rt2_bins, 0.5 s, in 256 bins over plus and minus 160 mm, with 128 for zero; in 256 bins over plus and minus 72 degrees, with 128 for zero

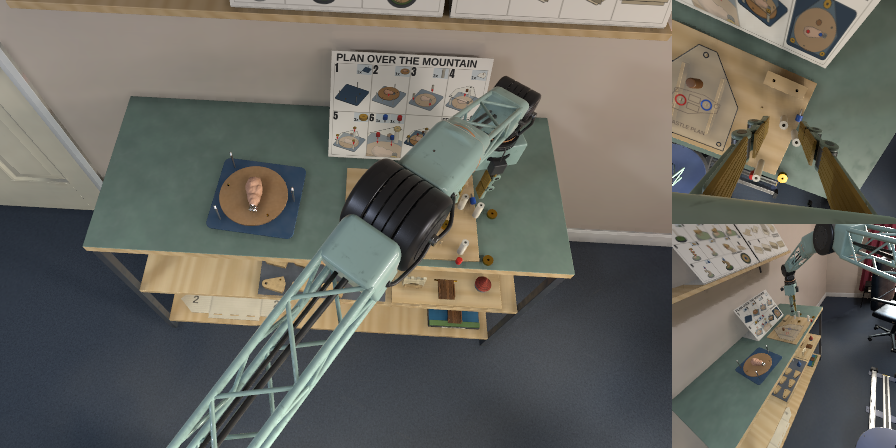R 906 -611 914, 0 0 -100, 26 -97 0, 59. Base. Camera 219 -289 2021, 46 2 -89, 6 -100 1

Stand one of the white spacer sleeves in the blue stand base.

0 129 129 105 128 128 128 205 128 128 128
